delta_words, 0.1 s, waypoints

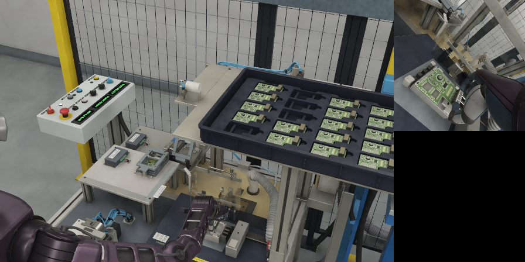R 61 1130 1054, 9 100 -4, 39 0 92, 16, tips 14 19 91, 14 58 92, 5 38 53, -8 35 47, -19 36 42. Camera 1212, 0 57 82, 100 0 0

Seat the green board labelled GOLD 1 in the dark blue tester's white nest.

R right 10 down 12 away 16 tipright 1 close 14t501511496i502487494r500499501l500499501
